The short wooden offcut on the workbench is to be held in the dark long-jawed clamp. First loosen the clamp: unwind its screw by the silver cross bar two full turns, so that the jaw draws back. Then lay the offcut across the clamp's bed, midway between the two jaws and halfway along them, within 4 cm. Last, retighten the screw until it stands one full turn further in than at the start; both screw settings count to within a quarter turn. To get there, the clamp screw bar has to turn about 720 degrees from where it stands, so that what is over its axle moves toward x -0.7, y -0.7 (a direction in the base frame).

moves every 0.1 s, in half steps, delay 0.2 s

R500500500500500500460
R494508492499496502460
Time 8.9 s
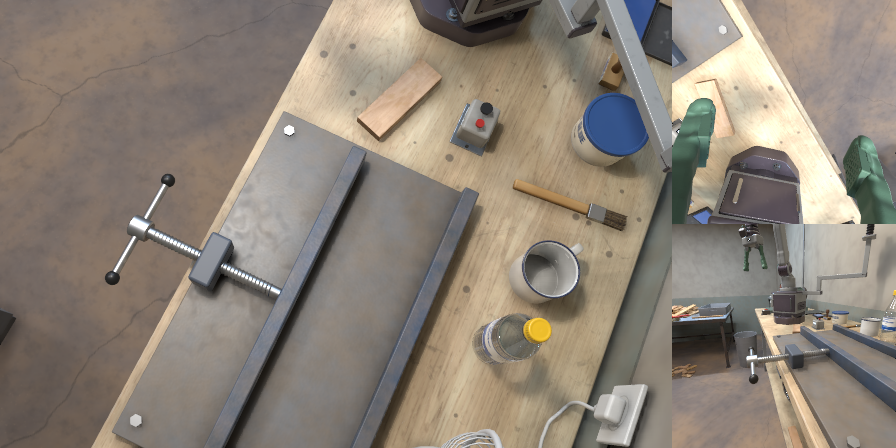C575 R497682390499600500466500594100

R483520477500492506460
R469536461500486515462
R458548448500480523500
R450560437496474530500
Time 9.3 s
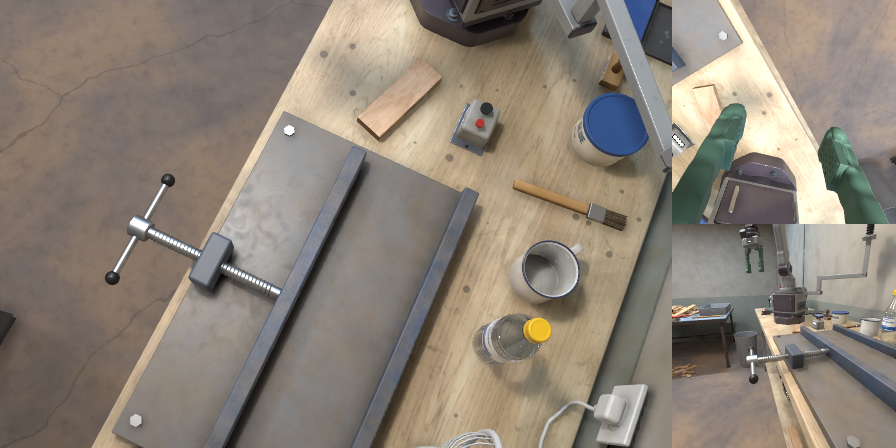C575 R494685387496600500463499593048

R444568430493470535500
R441572425488466538500
R442574423484466539500
R447572426478468536500
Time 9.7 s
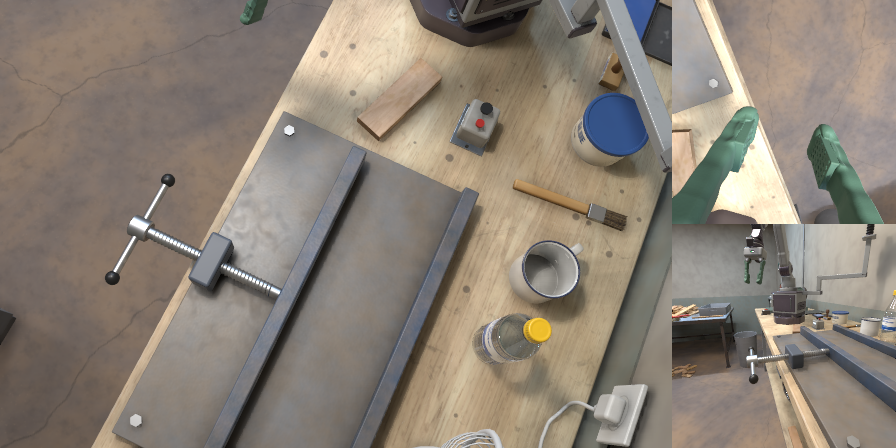C575 R483698373474596494446490584041

R454568432476470529500
R455570437475470526500
R455578435466472526500
R459584434461472523500
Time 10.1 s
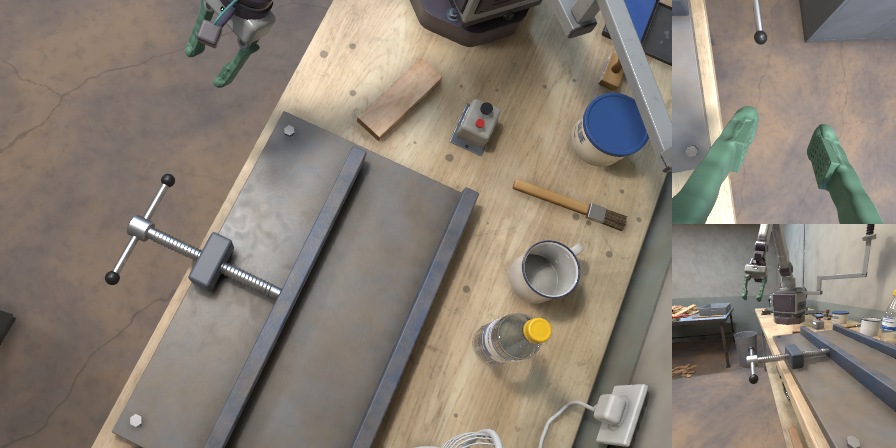C575 R471714358455585473431486571041

R460588438460474520500
R465588443460478519500
R471582453464484518500
R476572465472488513500
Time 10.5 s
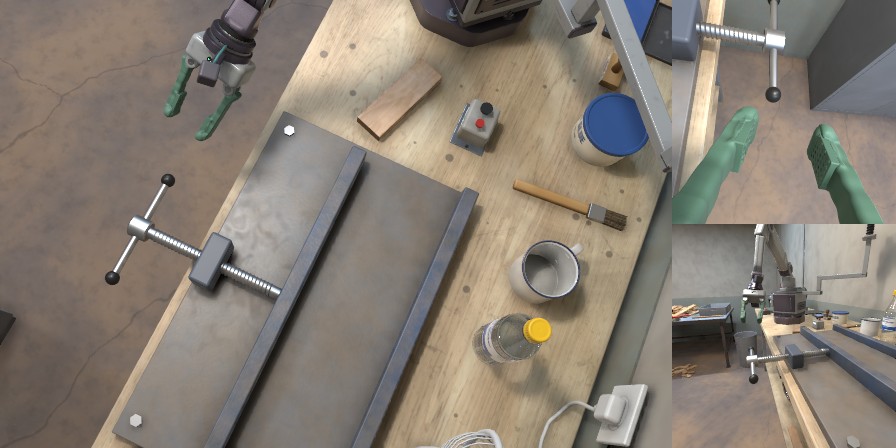C575 R462732344451566443419492559041

R484554475481492510500
R489536485490496506500
R495518495497498503500
R498506499
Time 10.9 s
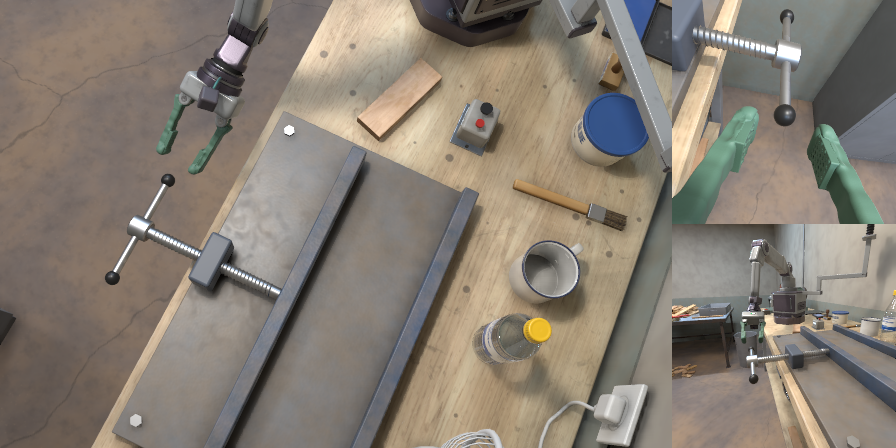C575 R458746336451550428415494553041

hold
hold
R488510484
R476520467
R475522462
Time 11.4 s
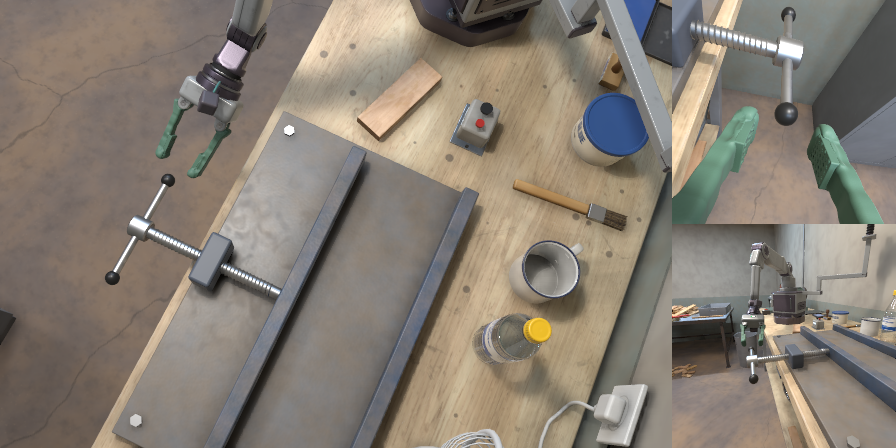C575 R457748336451549427415494553041

R479518468
R486512482
R495504495
hold
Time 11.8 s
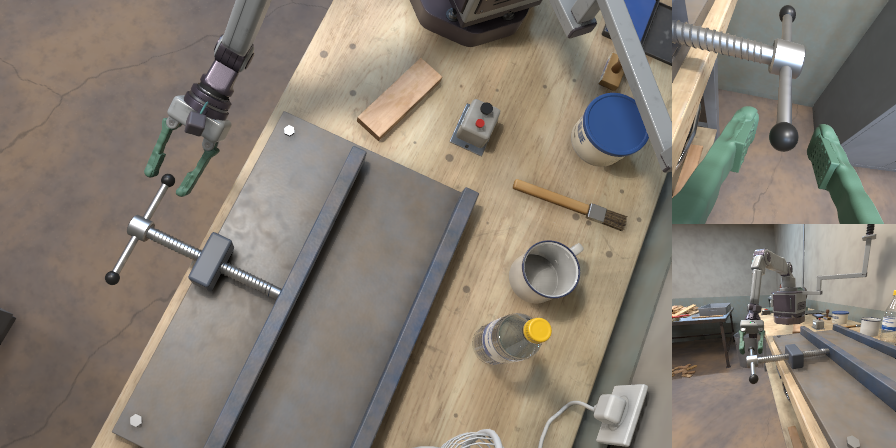C575 R452752329452549427415494552041

R500498500498500499469
hold
hold
hold
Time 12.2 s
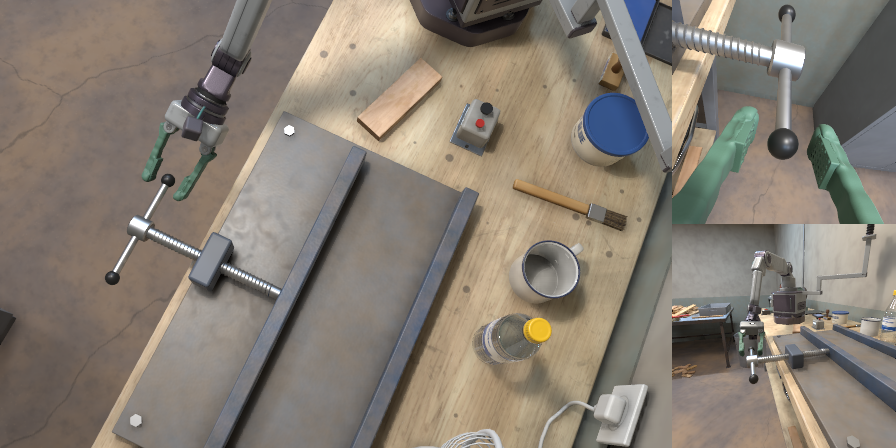C575 R451752328452549427415494552041

hold
hold
R499502502
R499514502502502501500
R499528502504500499500
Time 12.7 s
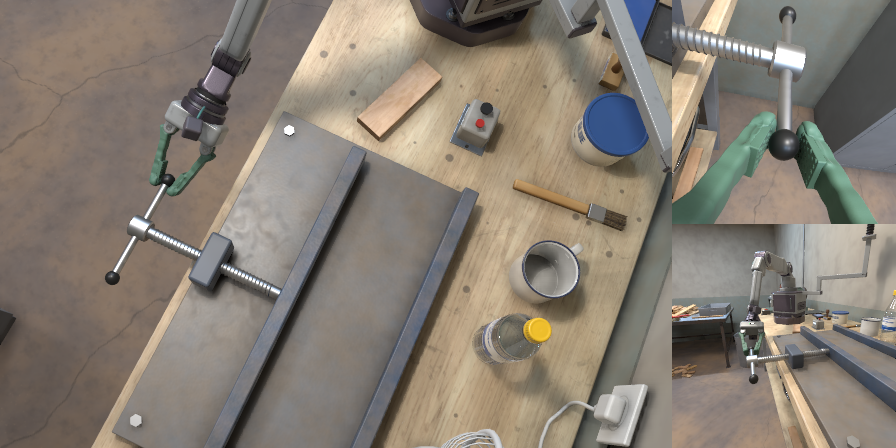C575 R452752328452548427415494552015

R496550493507500498500
R490564483509500496500
R485560471
R482550464504500499500
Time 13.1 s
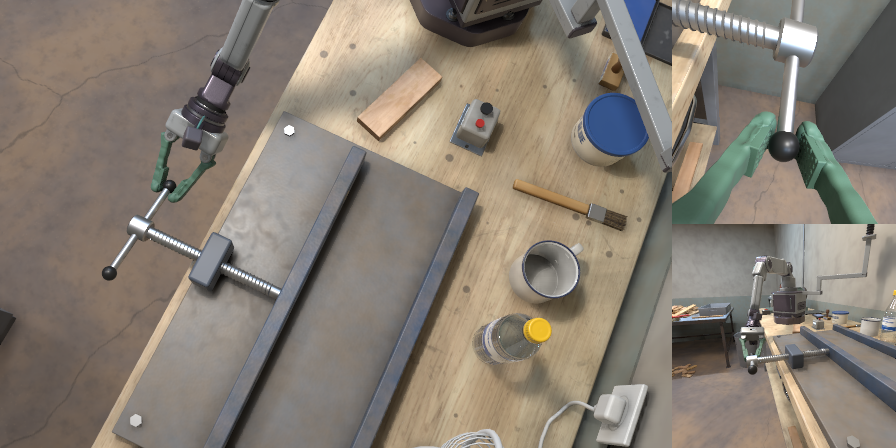C575 R451760327452551428415494552015

R480538464502500499500
R483526469
R487514478
R493506488
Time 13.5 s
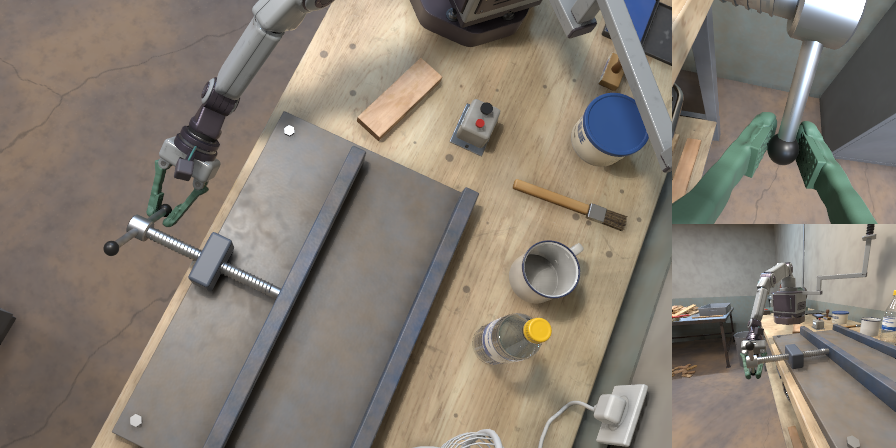C575 R447770319454554430415494552014

R495502495499502502514
hold
R498498499500500500500
hold
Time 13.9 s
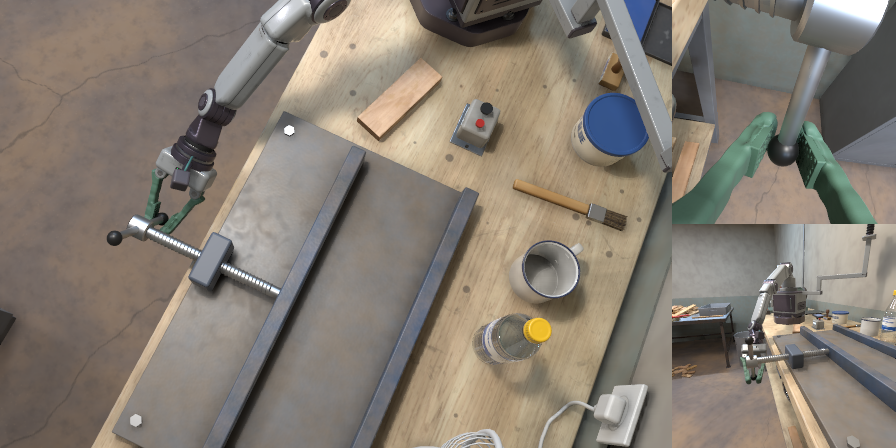C575 R446771317453553430415494552013

hold
hold
R502490501500500500513
R505470505496500501500
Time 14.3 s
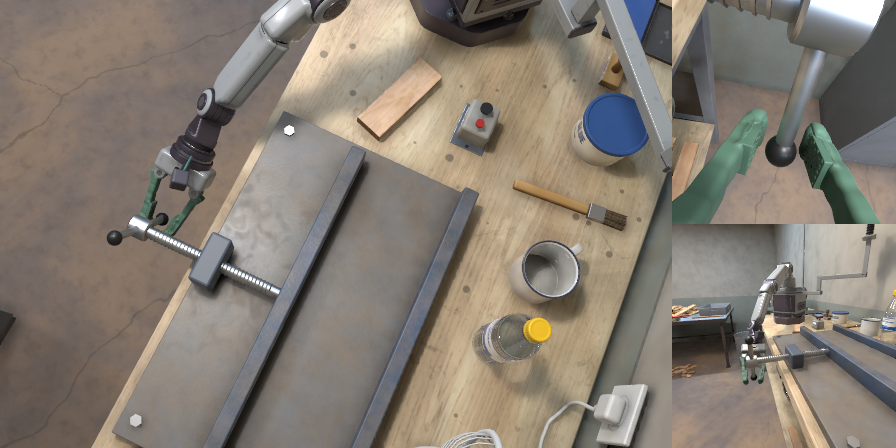C575 R445771317453553430415494552028

R504450509493500504500
R503428511490500506500
R502408507488500505500
R495402488488500505500
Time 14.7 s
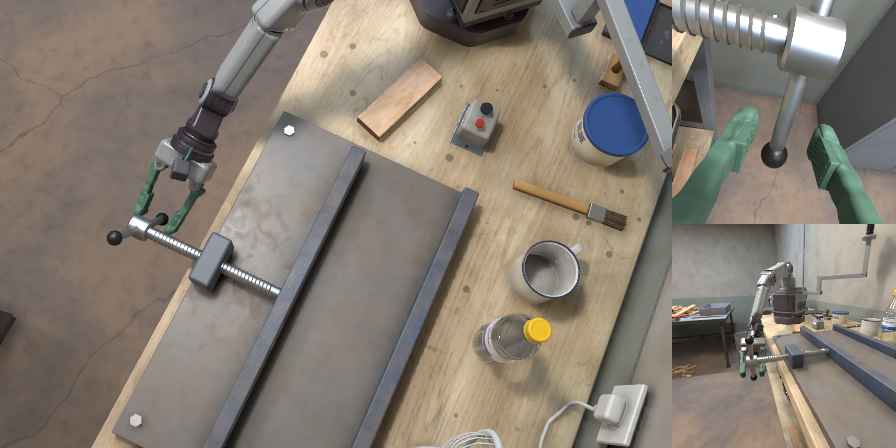C575 R446763318452550428415494553041

R484406465488500507500
R474422440486500507500
R468438425486500507500
R470458432488500505500
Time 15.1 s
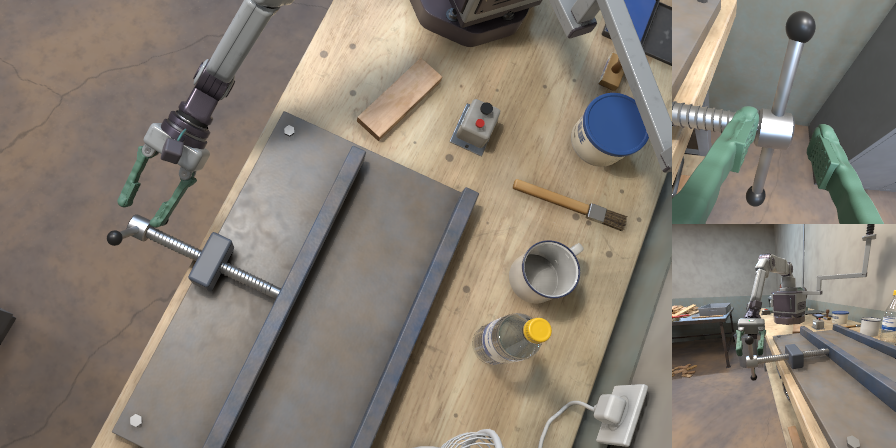C575 R444743314449541424416494553041

R476474448491500504500
R485488471495502503500
hold
hold
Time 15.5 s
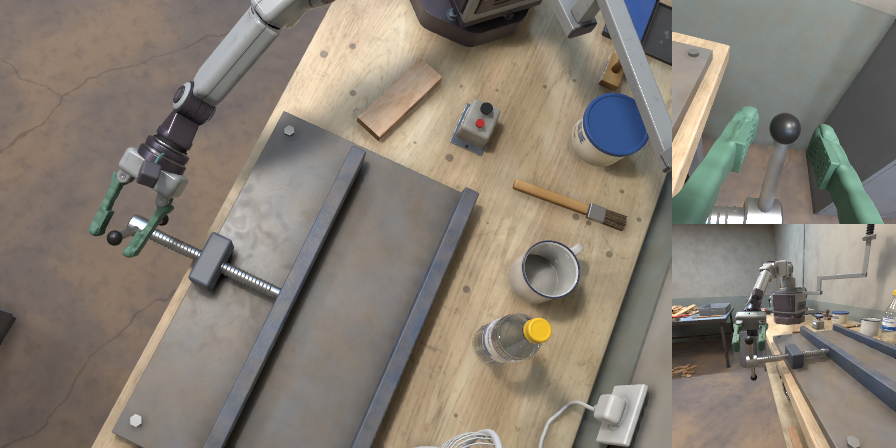C575 R438734301448533421416496554041

R500500500500500500469
hold
hold
hold
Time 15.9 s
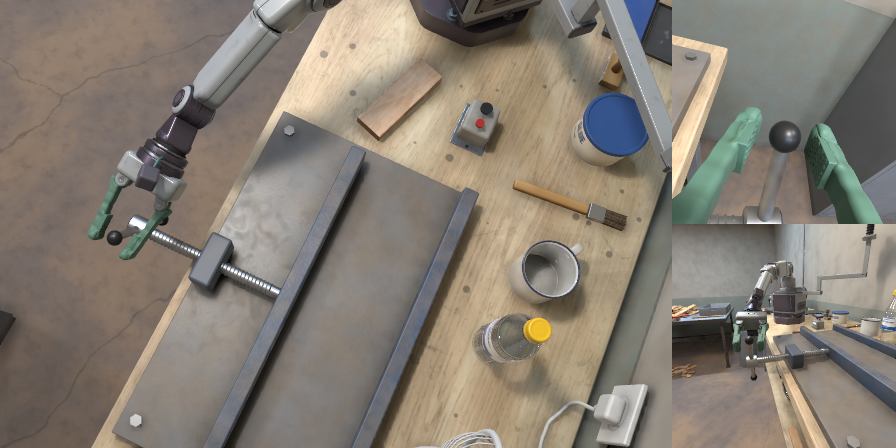C575 R438734301447533421416496554029

hold
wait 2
R503494511
R508488525
R516486541
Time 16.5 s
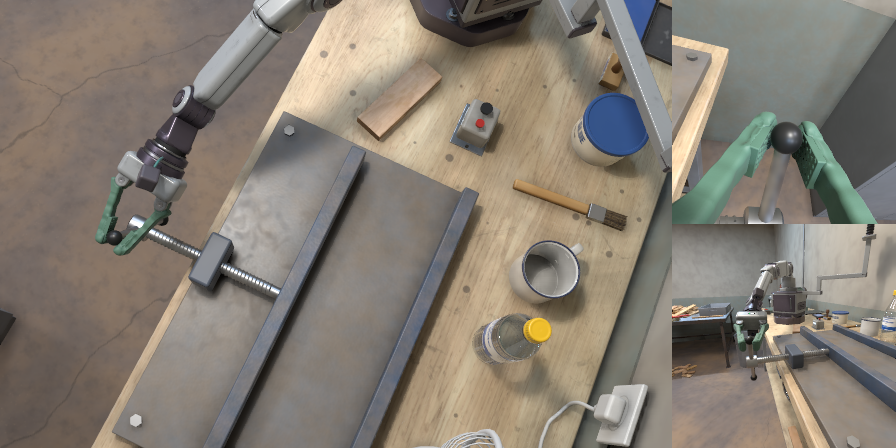C575 R438734300448532421416496554014

R521486553
R527496565504500499500
R534512577507500496500
R535532581512498495500
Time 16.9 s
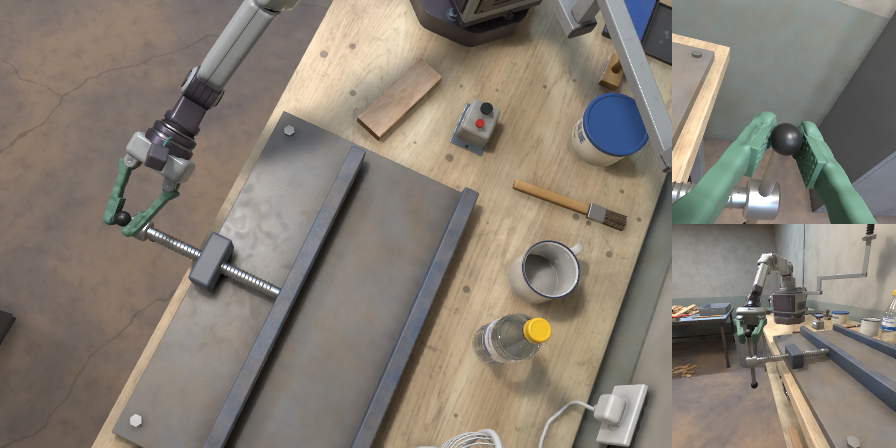C575 R442732308447532421416496554014

R532554575514498495500
R524572558518500494505
R516588541519500492500
R507600520519500492500
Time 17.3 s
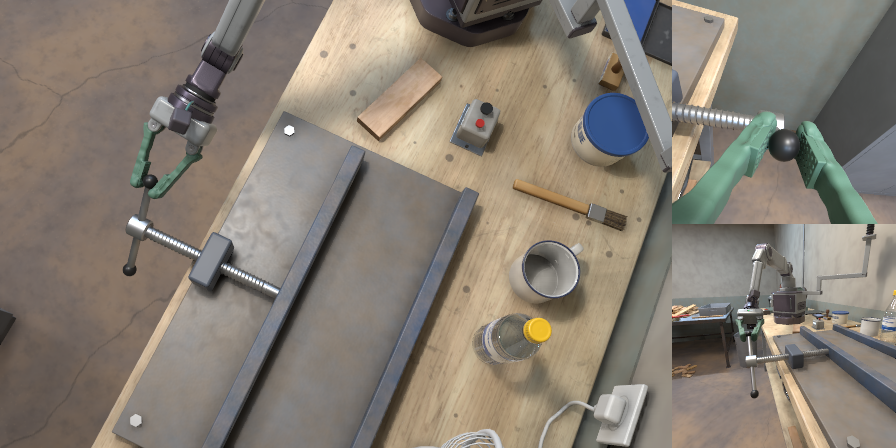C575 R449739324450539423415496553015

R497606497516502494500
R487592478512500495500
R482568466507502496500
R482550466505502497500
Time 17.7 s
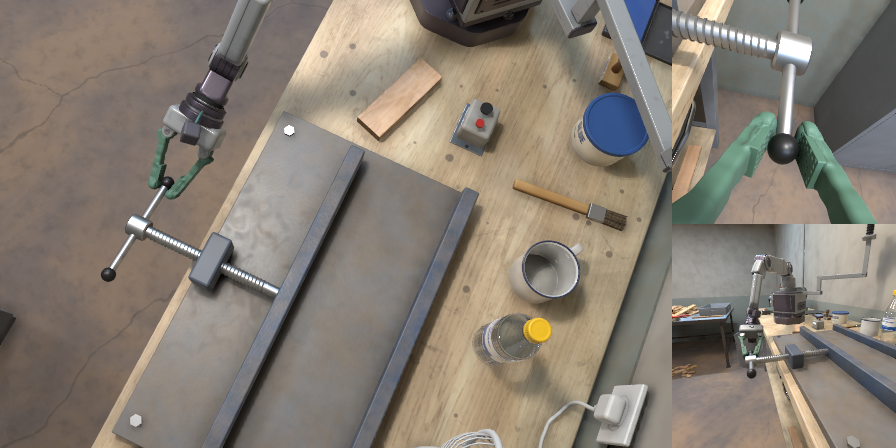C575 R450758327452550427415494552015

R483536469504500499500
R486524474
R491514485
R496508493500502500514
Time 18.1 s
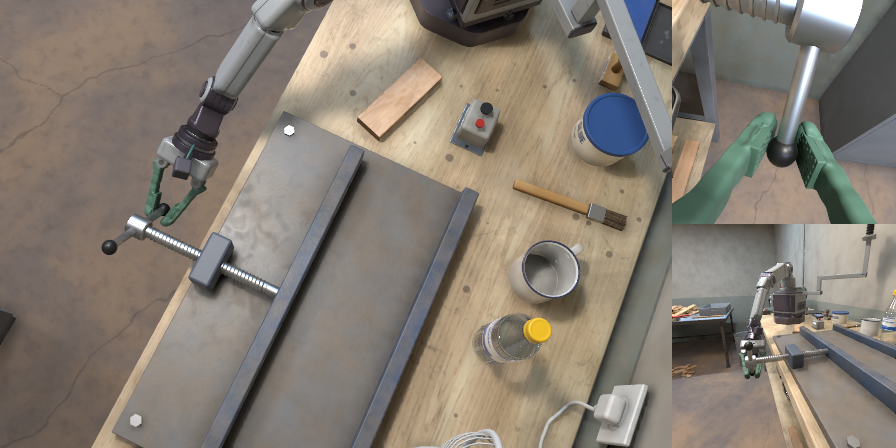C575 R446769319453553429414494551014

hold
hold
hold
R500496500500500500513
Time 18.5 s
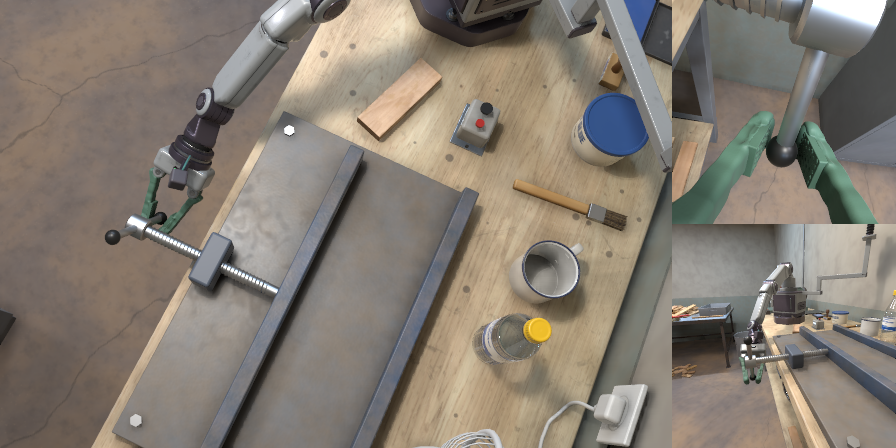C575 R445771317453554430415493552025

R501480502498500501500
R504464507495500503500
R504446509493500502500
R504422509491500504500
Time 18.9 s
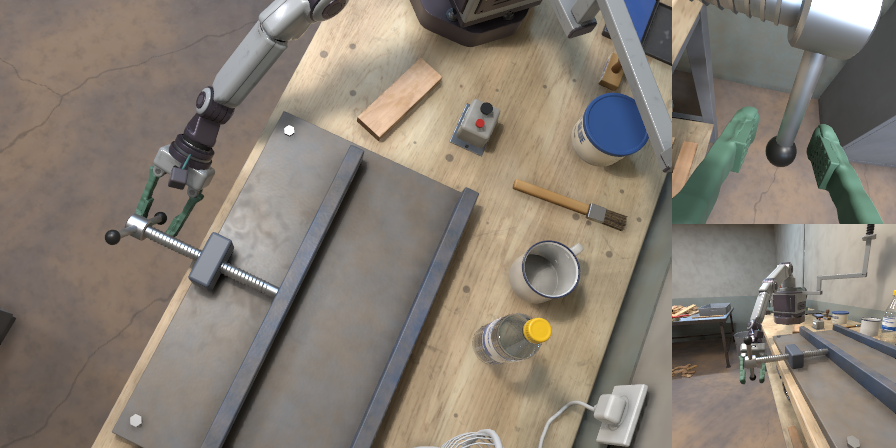C575 R445770317453553430415493552041

R500404500488500507500
R490402481486500507500
R482410458486500507500
R473428435486500507500
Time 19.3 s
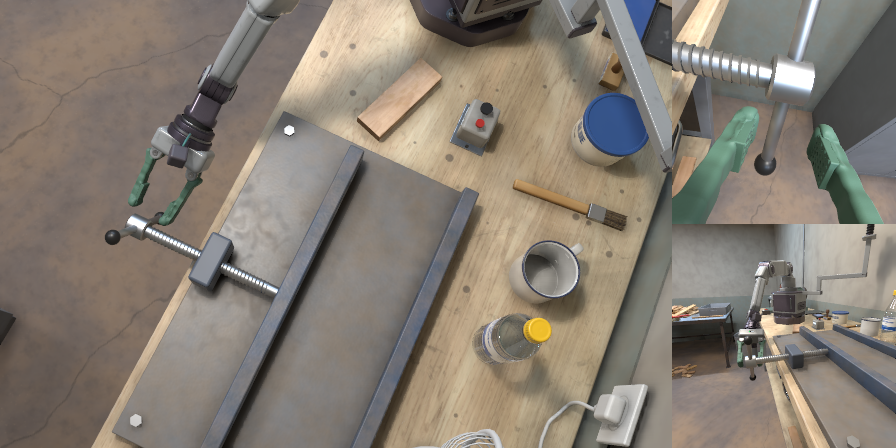C575 R446754319450546427416494553041

R466444425486500507500
R470462434488500505500
R479476455
R489490479498502501500
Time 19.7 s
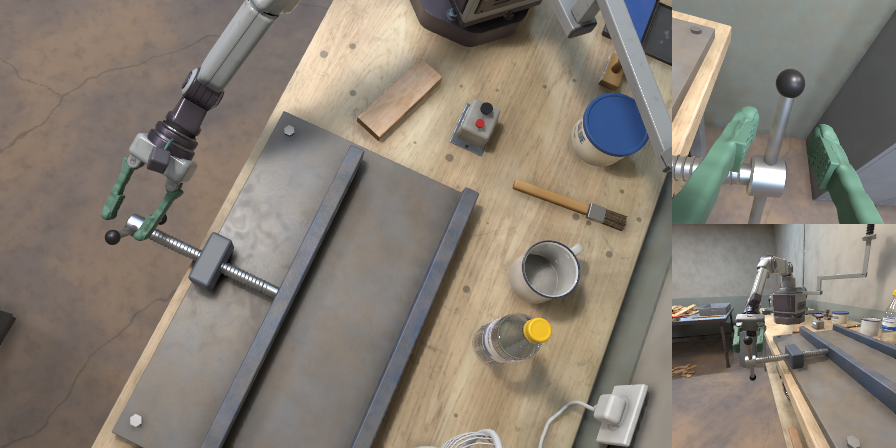C575 R440737307448536422416495554041

hold
hold
R500500500498500499469
hold
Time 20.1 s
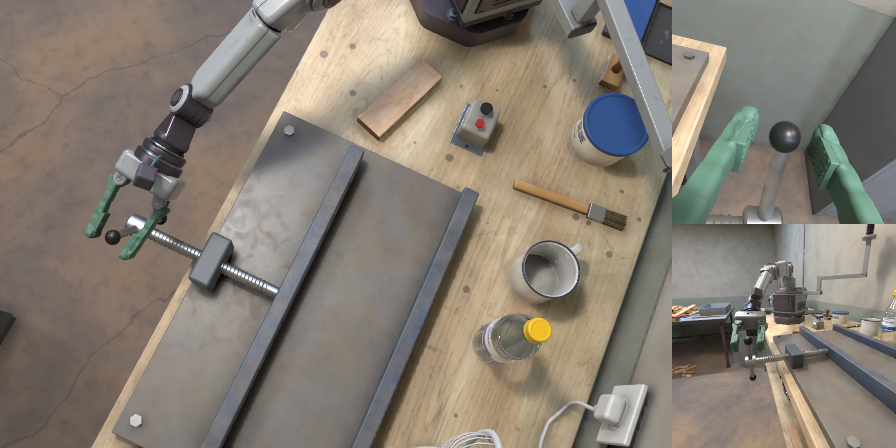C575 R437734301447533422416496554041

hold
hold
hold
hold
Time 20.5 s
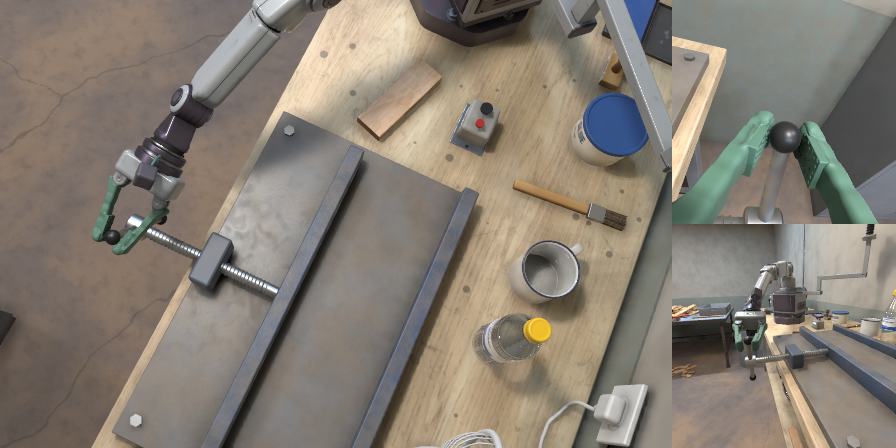C575 R437734301448532421416496554014

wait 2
R503494511
R510488523
R517486539502500501500
R522488549
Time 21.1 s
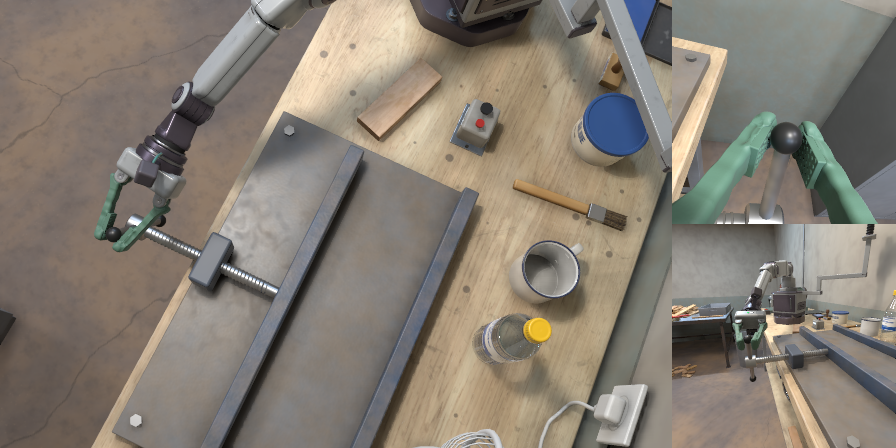C575 R438733302448532421416497554015

R529498563504498499500
R536512576507498498500
R535532579511498497500
R533552573516498494500
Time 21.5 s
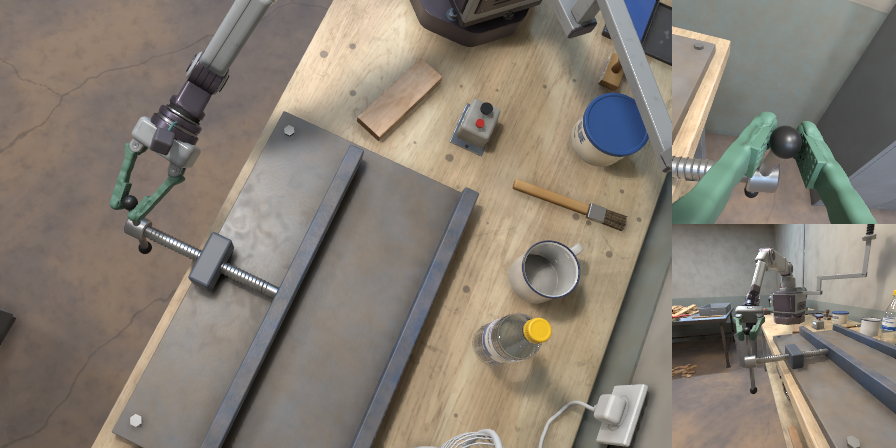C575 R444733314448534422416496554014

R526572558519500492500
R518590542519500492500
R509602521517500492500
R499604498514500493500
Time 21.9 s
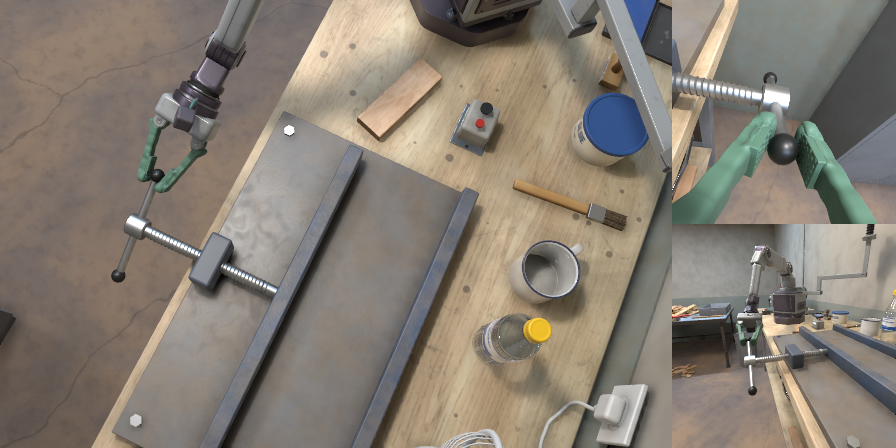C575 R450745327450544425415495553015

R489590479512500495500
R485568469509500496500
R486550467
R485536469503500497500
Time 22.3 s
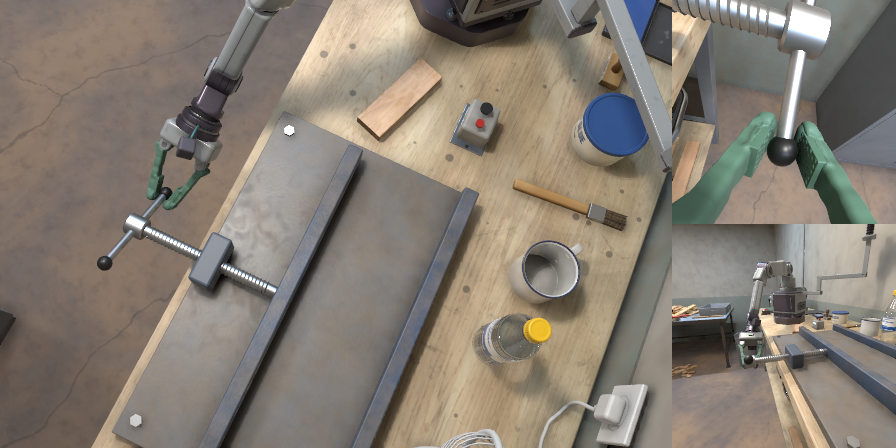C575 R448764324453552429415494552015

R488526474
R492516483502502501500
R496508491502502501514
hold
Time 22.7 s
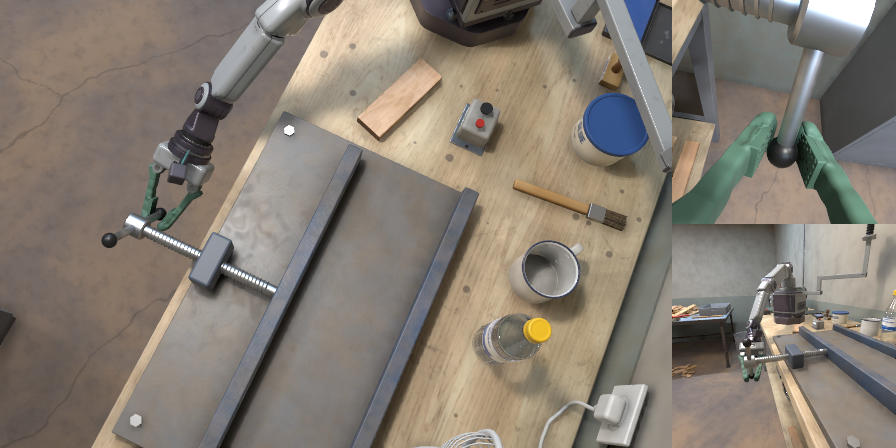C575 R445770318454553429415494552014

hold
hold
R500498500499500502513
R501484502498500501500
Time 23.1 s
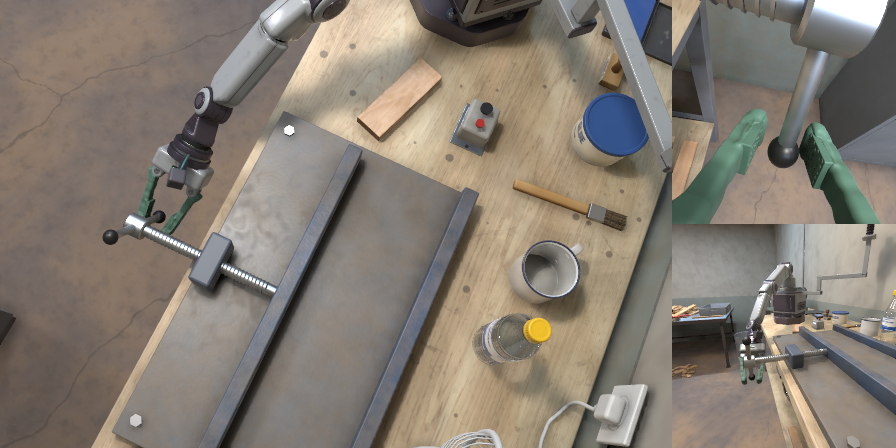C575 R445771318453554430415494552028

R502466507496500501500
R504450509493500502500
R504428509490500506500
R503408505488500507500
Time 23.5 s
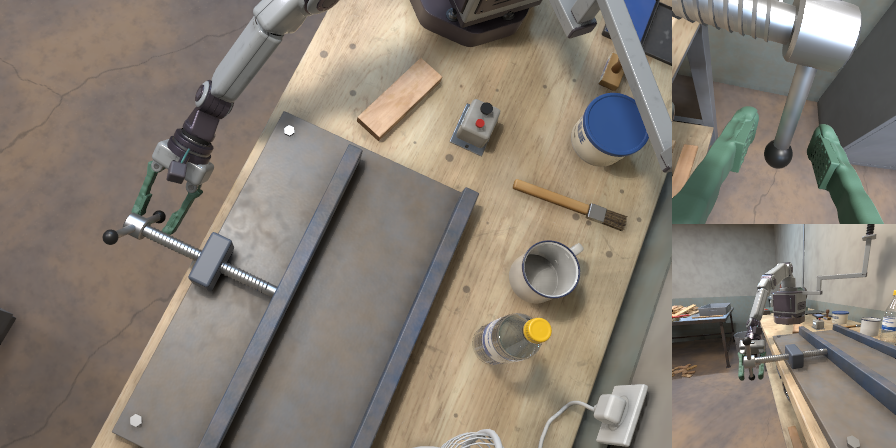C575 R445766319452552429415494552041

R493402486488500507500
R482408464486500507500
R472422439486500507500
R468438425486500505500
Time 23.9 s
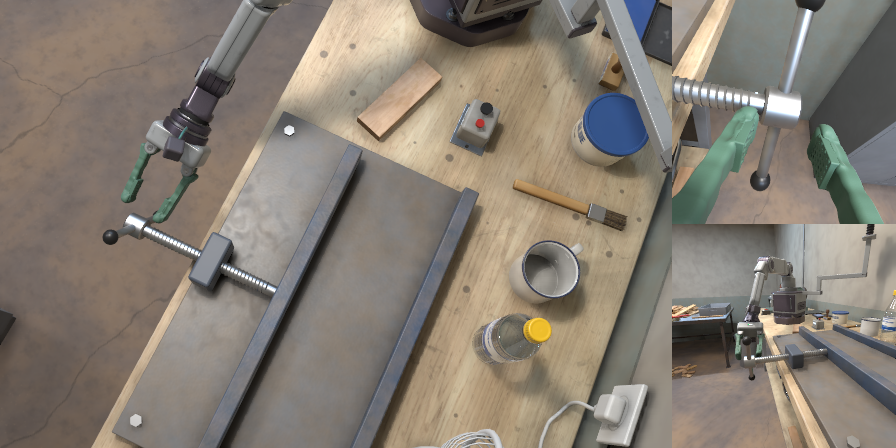C575 R444747317450543425416494553041

R470460432488500505500
R476474450491500504500
R486488474495502503500
hold
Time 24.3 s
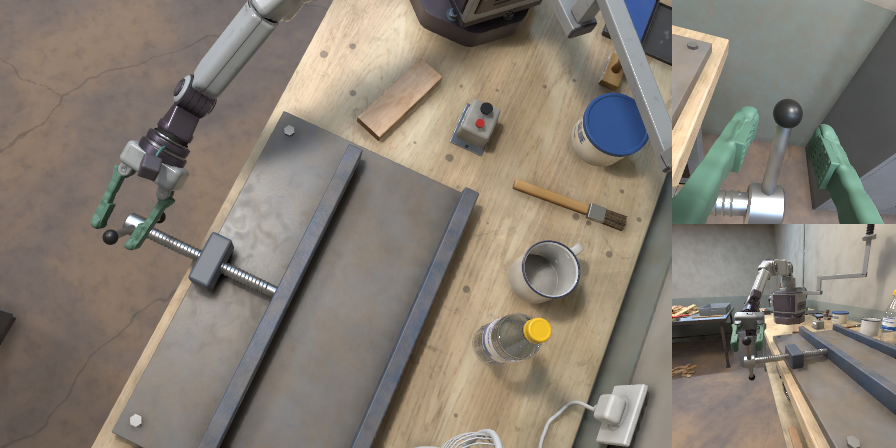C575 R438735304448534421416495554041

hold
R500500500500500500469
hold
hold
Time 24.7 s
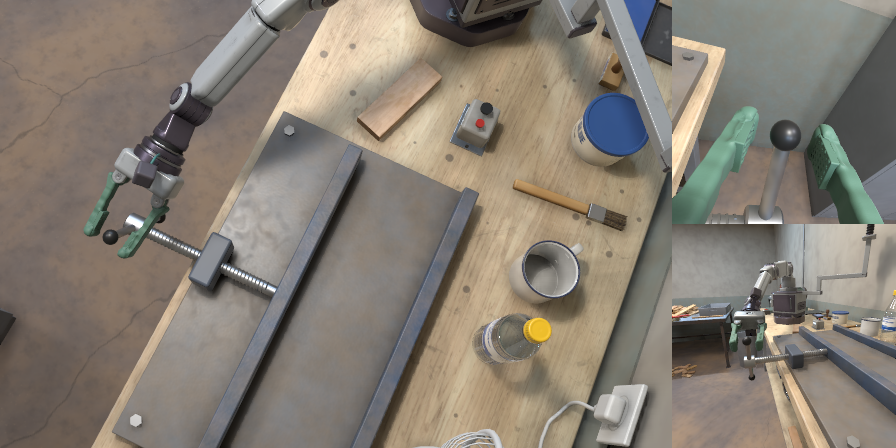C575 R437734301447532421416496554041

hold
hold
hold
R499500504
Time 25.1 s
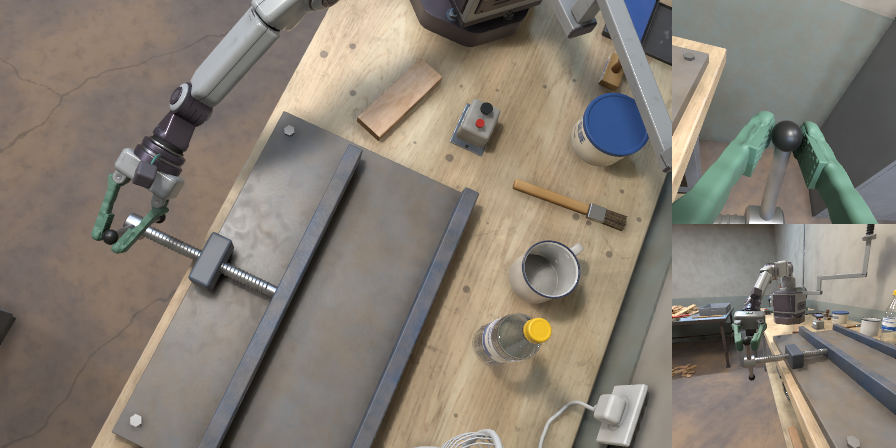C575 R437734301448532421416496554017

R503494513500500500504
R510488525
R516488541
R523490554502500499504
R530500568505500497500
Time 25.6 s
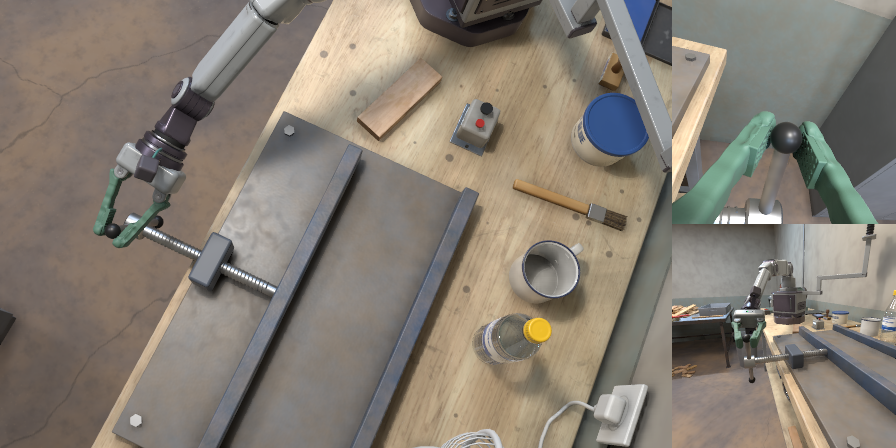C575 R438733304447532421416496554016

R536516577507500496500
R536536577512498495500
R532556568514498493500
R524574552516498494500
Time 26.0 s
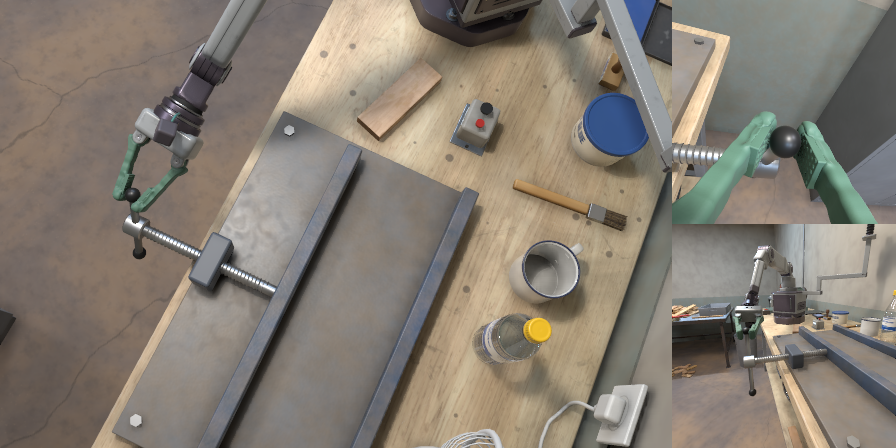C575 R445733318448535422416496555015

R517590539519498492500
R506600516517500492500
R497602495514500493500
R488588476512502495500
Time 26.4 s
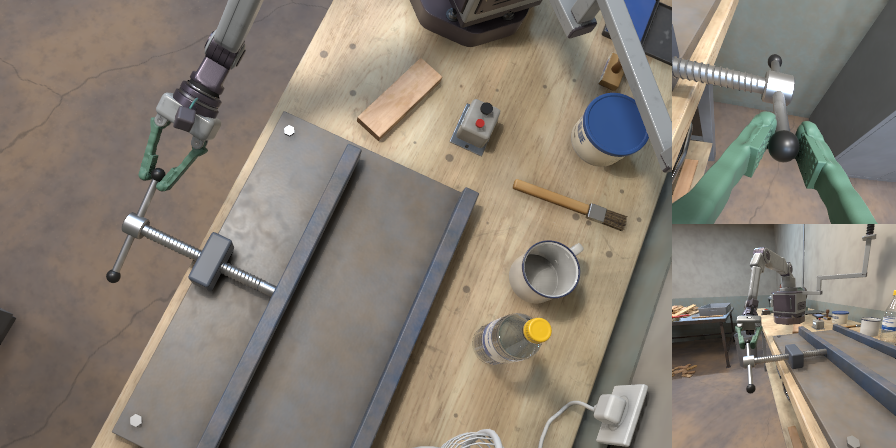C575 R449748328451546426415494552015

R484564467
R484548465505500497500
R486534467
R487522472
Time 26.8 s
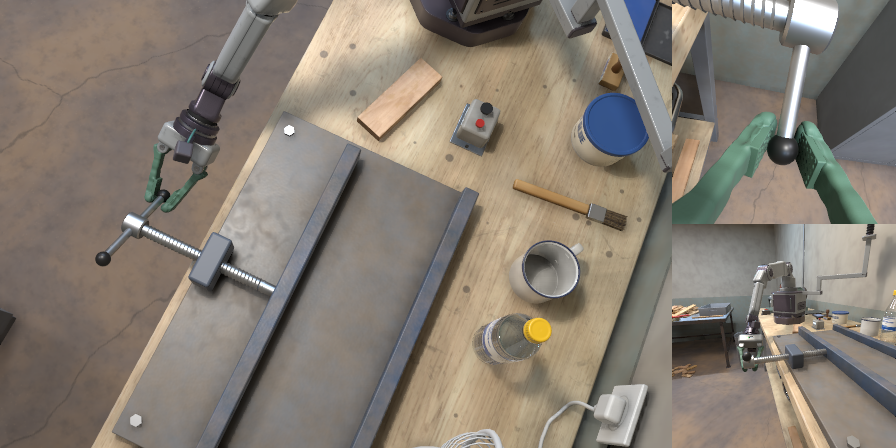C575 R447766324453553429415494552014

R492512481
R496506491500500500514
hold
R499500498
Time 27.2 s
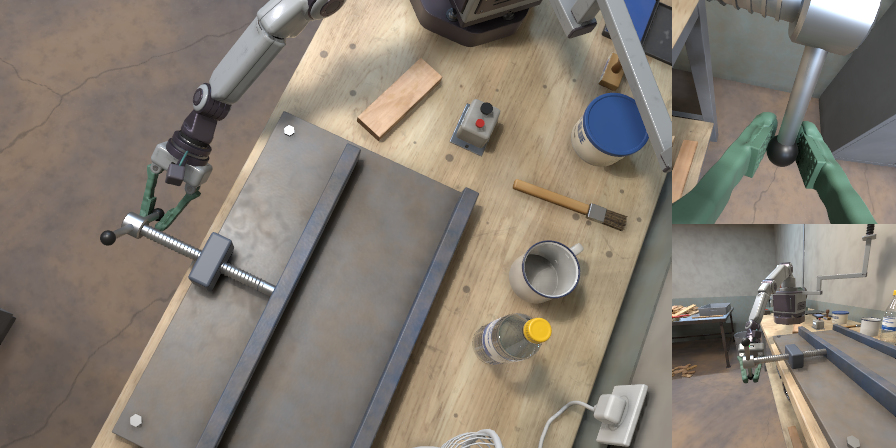C575 R444771318453554430415494552013

hold
R500498500500500500513
R503484503498500501500
R504466507495500503500
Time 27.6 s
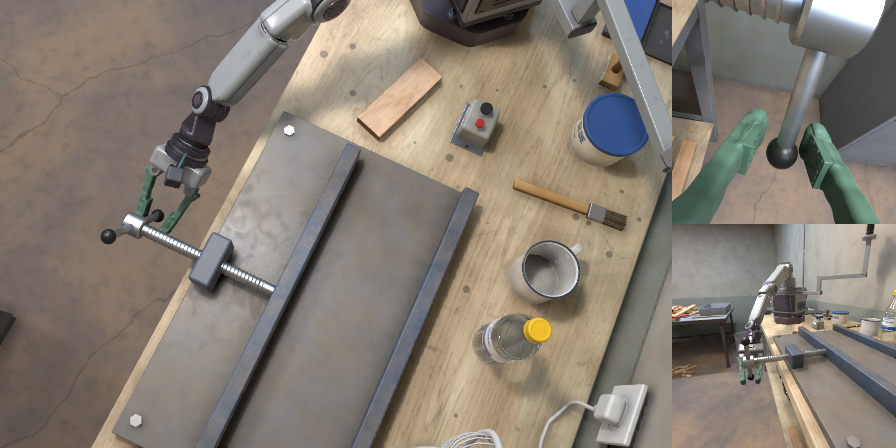C575 R444771318454554430415494552028

R504454509495502503500
R504434509493502504500
R502414507488500505500
R494404490486500507500
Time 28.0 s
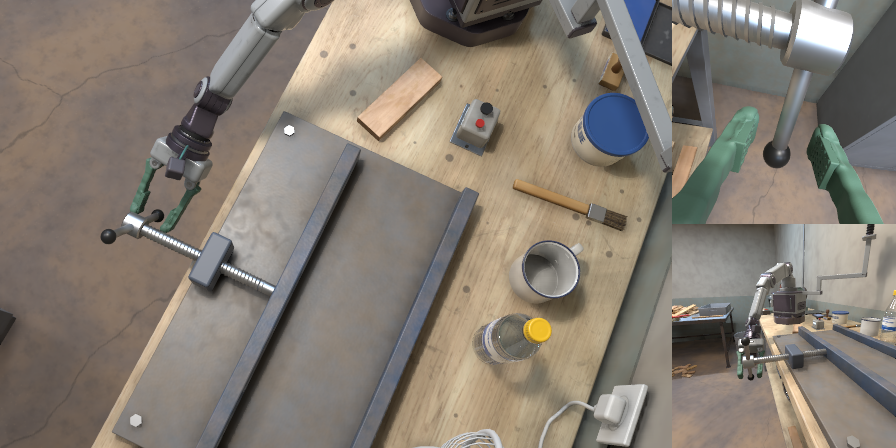C575 R444765319452551429415494553041

R484406467486500507500
R475418444486500507500
R467436427486500507500
R468456432488500505500
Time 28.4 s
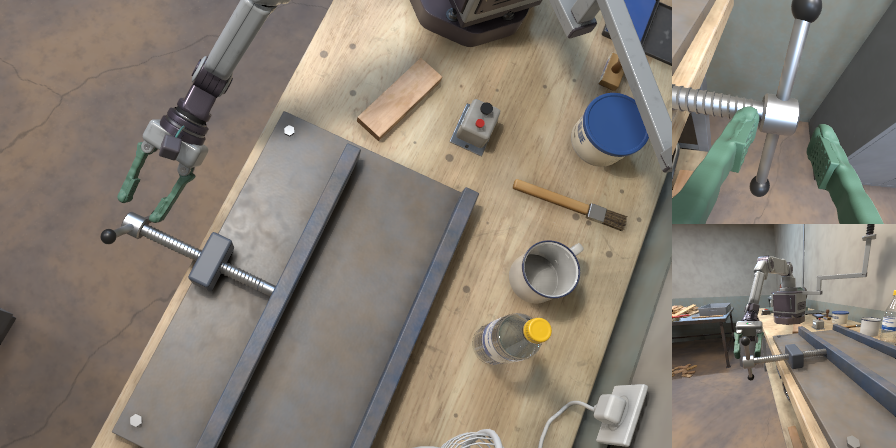C575 R443745317449542425416495554041

R475472446493500504500
R485486469495500503500
R494496490
hold
